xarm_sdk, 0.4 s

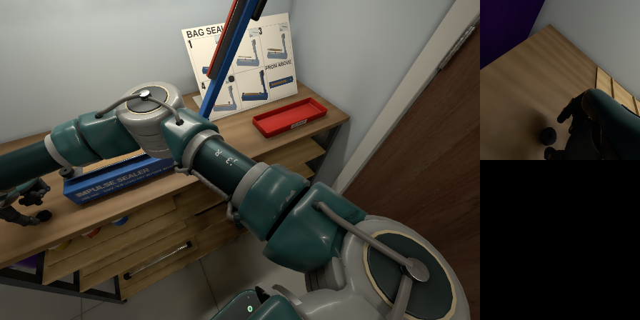R 576 206 40, 0 1 -100, 98 -18 0, 25, tips 16 19 124, 15 75 126, 6 43 73, -10 41 63, -21 39 57. Base. Camera 115 -48 471, 51 -40 -76, -62 -79 0
arm.set_servo_cartesian([575.8, 206.2, 39.9, 179.9, -0.3, 79.9])
arm.set_gripper_position(219)
arm.move_thumb(15.5, 19.2, 124.2)
arm.move_index(15.3, 74.7, 125.7)
arm.move_middle(6.2, 43.1, 72.7)
arm.move_ring(-9.8, 41.4, 63.2)
arm.move_little(-21.3, 39.0, 56.7)
base.move(0.0, 0.0, 0.0)

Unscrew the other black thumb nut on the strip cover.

arm.set_servo_cartesian([583.5, 167.6, 97.6, 179.7, -0.2, 64.5])
arm.set_gripper_position(231)
arm.move_thumb(15.6, 18.3, 124.2)
arm.move_index(15.2, 75.1, 125.7)
arm.move_middle(6.1, 43.3, 74.1)
arm.move_ring(-9.8, 40.1, 65.4)
arm.move_little(-21.4, 39.0, 58.7)
base.move(0.0, 0.1, 0.0)
